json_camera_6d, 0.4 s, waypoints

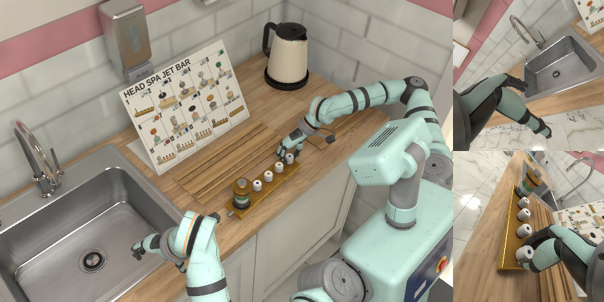R 205 24 1441, 1 69 73, -97 19 -16, 18, tips 10 24 104, 20 54 105, 5 54 105. L -138 234 940, 0 68 73, 93 28 -26, 81, tips 13 10 103, 18 -89 104, 3 -90 105. Base. Camera 1118, -1 -68 -73
{"right": {"position": [0.205, 0.024, 1.441], "rotation": [0.242, 0.703, -0.669, -0.970, 0.185, -0.156], "gripper": 0.018, "thumb": [0.010, 0.024, 0.104], "index": [0.020, 0.054, 0.105], "middle": [0.005, 0.054, 0.105]}, "left": {"position": [-0.138, 0.234, 0.940], "rotation": [0.379, -0.677, 0.631, 0.925, 0.275, -0.260], "gripper": 0.081, "thumb": [0.013, 0.010, 0.103], "index": [0.018, -0.089, 0.104], "middle": [0.003, -0.090, 0.105]}, "base": [0.000, 0.000, 0.000]}

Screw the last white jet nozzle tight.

{"right": {"position": [0.204, 0.024, 1.440], "rotation": [0.052, 0.725, -0.687, -0.999, 0.048, -0.025], "gripper": 0.002, "thumb": [0.018, 0.047, 0.095], "index": [0.018, 0.045, 0.102], "middle": [0.005, 0.043, 0.100]}, "left": {"position": [-0.139, 0.234, 0.940], "rotation": [0.379, -0.677, 0.631, 0.925, 0.275, -0.260], "gripper": 0.081, "thumb": [0.013, 0.010, 0.103], "index": [0.018, -0.089, 0.104], "middle": [0.003, -0.090, 0.105]}, "base": [0.000, 0.000, 0.000]}
